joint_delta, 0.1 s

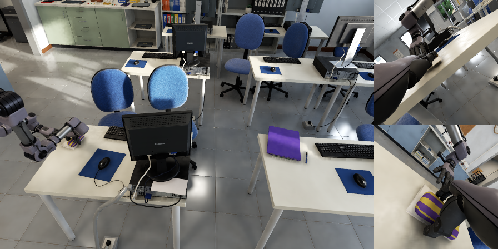R joints -2 -3 94 44 -86 -96, 379 -108 763, 15 18 -97, -4 98 17, 71, tips 15 3 124, 24 90 126, 5 89 125, -14 88 122, -36 87 109. L joints -1 -2 80 62 -79 -98, 352 53 727, 6 -44 -90, -9 89 -44, 29, tips 56 -104 74, 30 -143 97, 5 -153 102, -20 -145 98, -44 -123 85. Torso joints 525. Base. Camera -517 -1301 1979, 73 25 -64, 34 -94 2

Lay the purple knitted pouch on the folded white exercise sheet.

R500500500499500500501t500500500i500499500m500502500r500502500l500502500 L495514516512493509499t500500500i500500500m500500500r500500500l500499500 B500500500
